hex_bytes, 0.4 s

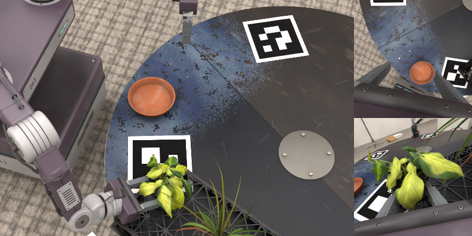R -14 1414 660, 78 42 46, 51 0 -86, 60. L 59 1212 1084, 0 100 0, -4 0 -100, 110. Camera 1718, 2 85 53, 100 -2 0

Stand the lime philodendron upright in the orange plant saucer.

9A55CA6AC85E8007C67E7800800800800800800000
